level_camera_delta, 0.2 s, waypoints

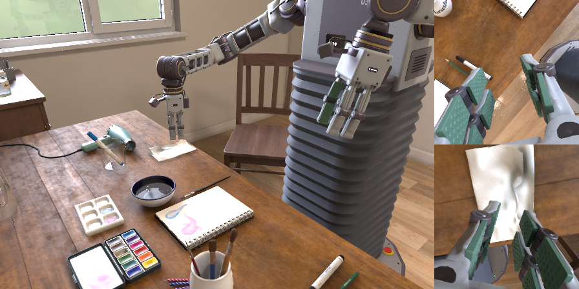R -152 463 1045, 0 100 1, -18 -1 98, 28. L 235 246 595, -26 97 -1, -4 0 100, 45. Camera 535, -1 44 90, 100 2 0

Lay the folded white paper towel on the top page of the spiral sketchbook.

R495492497499517500497 L500500500500500500500
